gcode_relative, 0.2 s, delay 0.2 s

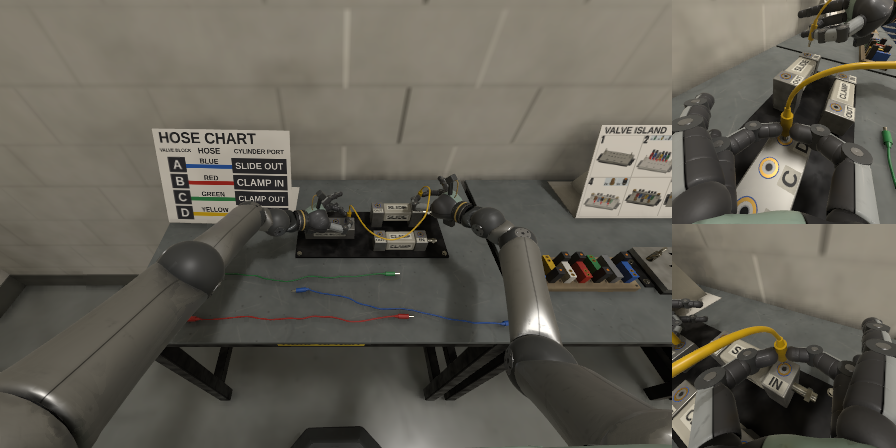R 772 -277 120, 81 46 -35, 50 -87 1, 7, tips 0 -15 129, 23 89 139, 0 9 131, -23 89 139. L 731 -57 75, 37 -87 -32, -92 -39 1, 7, tips 0 15 129, 23 -83 143, 0 -9 131, -23 -84 142. Base. Camera 135 -3 723, 66 -2 -75, -3 -100 0

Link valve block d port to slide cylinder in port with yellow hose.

T1 G91 G1 X0.6 Y-0.1 Z-3.2 A-0.5 B0.3 C-0.1 S0.0
T1 M100 (index) 0.0 -5.3 2.9
T1 M100 (ring) 0.0 -2.4 1.4
T2 G91 G1 X0.0 Y0.0 Z0.0 A0.0 B0.0 C0.0 S0.0
